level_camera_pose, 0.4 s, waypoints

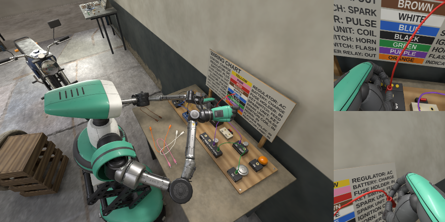R 287 649 616, 71 47 53, 70 -53 -48, 0, tips 18 35 106, 19 55 108, 7 45 63, -10 43 56, -22 42 51. L 265 858 796, 51 73 -45, -69 4 -72, 1, tips 16 -34 106, 19 -56 109, 6 -45 63, -10 -43 56, -22 -41 51. Base. Camera 984, -6 72 69, 100 8 0
R572662404571547553570447452000t500500500i500500500m500500500r500500500l500500500 L566714449551573455431504428001t500500500i500500500m500500500r500500500l500500500 B500500500

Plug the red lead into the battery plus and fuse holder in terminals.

R573697415552559561582484446000t503517492i505482485l501500500 L566714449551573455431504428000t503482490i503519486r500501500
